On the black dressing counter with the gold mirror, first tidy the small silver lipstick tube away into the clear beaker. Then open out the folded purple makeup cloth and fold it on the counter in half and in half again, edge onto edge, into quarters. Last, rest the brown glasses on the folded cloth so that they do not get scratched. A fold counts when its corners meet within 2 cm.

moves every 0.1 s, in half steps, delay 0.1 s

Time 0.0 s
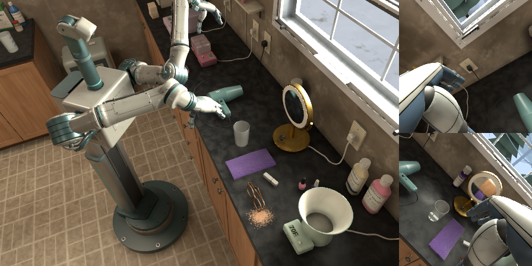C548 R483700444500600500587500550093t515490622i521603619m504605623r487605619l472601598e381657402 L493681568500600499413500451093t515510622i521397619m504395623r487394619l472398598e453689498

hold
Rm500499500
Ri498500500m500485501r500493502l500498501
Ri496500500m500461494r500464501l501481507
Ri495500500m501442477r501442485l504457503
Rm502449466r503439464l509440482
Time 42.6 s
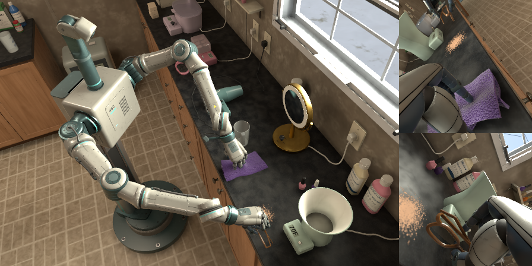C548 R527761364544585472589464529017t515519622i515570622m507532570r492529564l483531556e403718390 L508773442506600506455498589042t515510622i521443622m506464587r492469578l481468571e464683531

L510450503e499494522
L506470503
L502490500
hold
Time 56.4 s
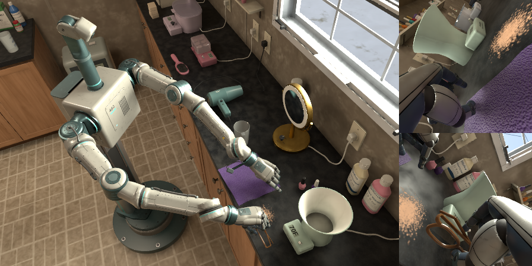C548 R527761364544585472589464529017t514519622i515570622m507532570r492529564l483531556e403718390 L544778415544590501442528576006t520456620i521408622m506464587r492469578l481468571e455713495

L503458496
L502454498
L500468500
hold
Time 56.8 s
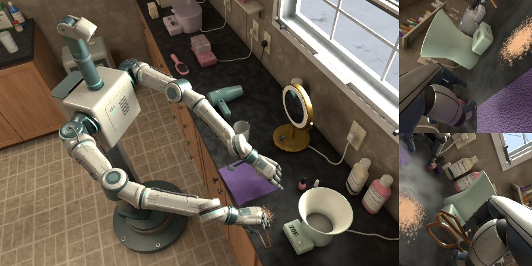C548 R527761364544585472589464529017t515519622i515569622m507532570r492529564l483531556e403718390 L544770415545590501442528576006t521457620i521408622m506464587r492469578l481468571e455707496

hold
hold
L477496521501504510500
L451492544501508520500
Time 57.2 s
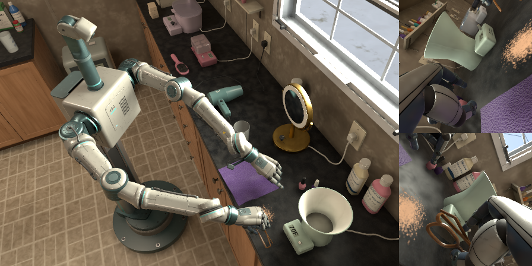C548 R527761364544585472589464529017t515519622i515569622m507532570r492529564l483531556e403718390 L543770415544590501442528577006t521457620i521408622m506464587r492469578l481468571e456703498

L439486558503508525500
L433490559504510527500
L431490557504512529500
L432490555504512529500e525464596
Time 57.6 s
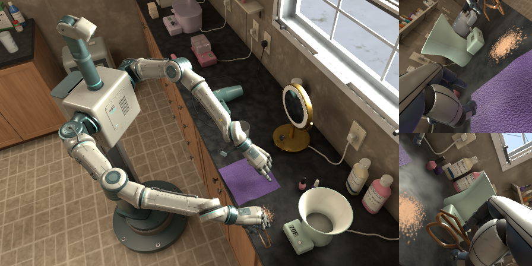C548 R527761364544585472589464529017t515519622i515569622m507532570r492529564l483531556e403718390 L530768427527596500444516581006t521457621i521408622m506464587r492469578l481468571e459685512

L432490555504510529500e523480596
L434488555504510529500
L454492538503508521500
hold
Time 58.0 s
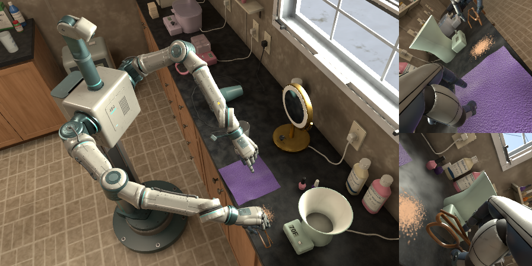C548 R527761364544585472589464529017t515519622i515569622m507532570r492529564l483531556e403718390 L516765439509600501448504585006t521457621i521408622m506464587r492469578l481468571e462681529

L496502501
Rt500511498
Lt499505502i500504501
Lt498520502i500512502
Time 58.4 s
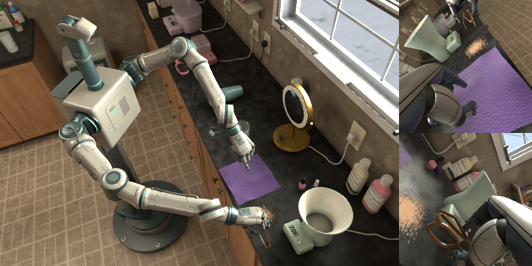C548 R527761364544585472589464529017t515519622i515569622m507532570r492529564l483531556e403718390 L515765440507600502449502586006t521457621i521408622m506464587r492469578l481468571e463681530

L500500500t498529502i502512501
Lt497534501i502512501
Lt497526500i501510500
Lt497518500
